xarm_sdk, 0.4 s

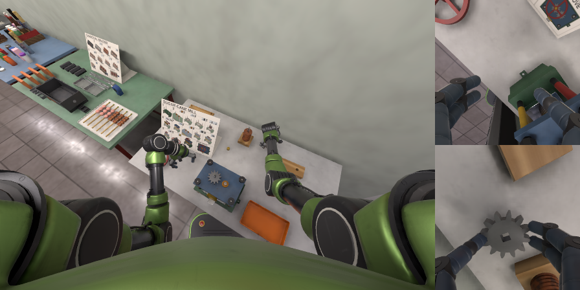R 633 -345 60, 0 0 -100, -66 75 0, 56, tips 0 -37 145, 12 36 146, -12 36 146. L 414 177 222, -2 -1 -100, 25 -97 0, 74, tips 0 46 145, 12 -45 146, -12 -45 146. Base. Head 0 60. Camera 101 -1 954, 50 0 -87, 0 -100 0
right.set_servo_cartesian([632.8, -344.8, 60.1, 179.9, 0.1, -139.0])
right.set_gripper_position(379)
right.move_thumb(0.0, -37.0, 144.9)
right.move_index(11.5, 36.5, 146.4)
right.move_middle(-11.5, 36.2, 146.2)
left.set_servo_cartesian([414.2, 177.2, 222.1, 179.8, 1.1, 14.3])
left.set_gripper_position(497)
left.move_thumb(0.0, 45.9, 145.2)
left.move_index(11.5, -44.9, 146.3)
left.move_middle(-11.5, -44.8, 146.3)
base.move(0.0, 0.0, 0.0)
head.move(-0.1, 59.9)

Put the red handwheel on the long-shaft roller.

right.set_servo_cartesian([632.7, -344.8, 61.1, 180.0, 0.1, -139.0])
right.set_gripper_position(281)
right.move_thumb(0.0, -19.5, 141.1)
right.move_index(11.5, 21.8, 143.7)
right.move_middle(-11.5, 20.6, 143.4)
left.set_servo_cartesian([460.7, 271.4, 161.4, 180.1, 0.5, 14.3])
left.set_gripper_position(500)
left.move_thumb(0.0, 45.7, 145.2)
left.move_index(11.5, -45.2, 146.3)
left.move_middle(-11.5, -45.6, 146.2)
head.move(0.0, 59.9)
